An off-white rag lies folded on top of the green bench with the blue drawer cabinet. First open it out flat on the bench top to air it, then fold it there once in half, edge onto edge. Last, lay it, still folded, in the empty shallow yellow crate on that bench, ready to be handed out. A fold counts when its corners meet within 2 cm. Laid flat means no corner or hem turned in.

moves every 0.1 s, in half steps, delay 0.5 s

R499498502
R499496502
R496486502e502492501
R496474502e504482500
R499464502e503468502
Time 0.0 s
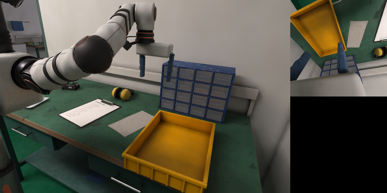C523 R500547404500600500411500545096e470518349

R499454502e495448501
R498448503e487434502
R498452503e495448501
R497454501e500458500
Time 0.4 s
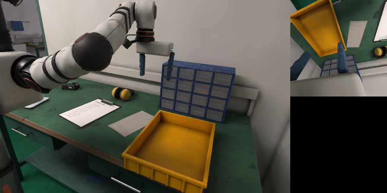C523 R500544404500600500411500545096e469515349

R499456502e500460500
R499458502e502460501
R498462503e504468500
R498462503e504468500
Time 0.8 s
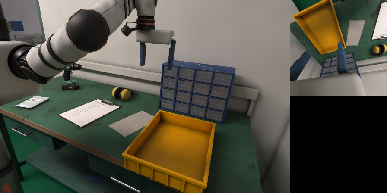C523 R500532404500600500410500545096e467502349

R499458502e502464501
R499458502e503464499
R497458501e502462501
R496460502e502464501
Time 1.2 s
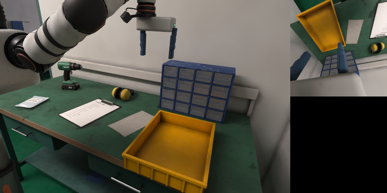C523 R500525404500600500411500545096e467493349

R498460503e502464501
R499458502e502464501
R499460502e504468500
R496468502e516488500
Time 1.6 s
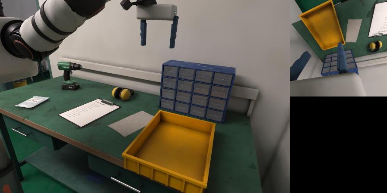C523 R500516404500600500411500545096e467484349

R496480502e519504500
hold
hold
hold
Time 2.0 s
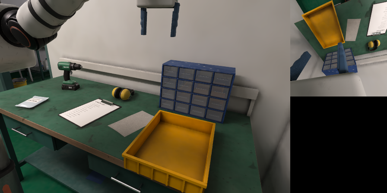C523 R500507404500600500411500545096e467476349

hold
hold
R501500503500502500500
R505504508503506499500
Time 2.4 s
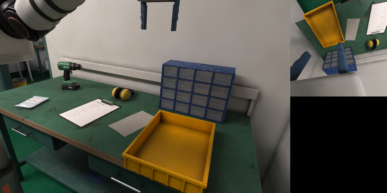C523 R500505404500600500411500545096e470476349

R514514516504514500500
R523526523507526500500
R531536533512536500500
R540548543515546502500
